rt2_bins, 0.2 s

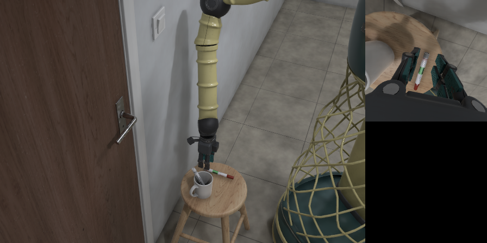R 560 -313 508, 0 0 -100, -71 -70 0, 38. Camera 1135 839 1964, -27 -67 -69, -93 37 0

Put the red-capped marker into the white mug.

0 128 128 111 128 128 128 168
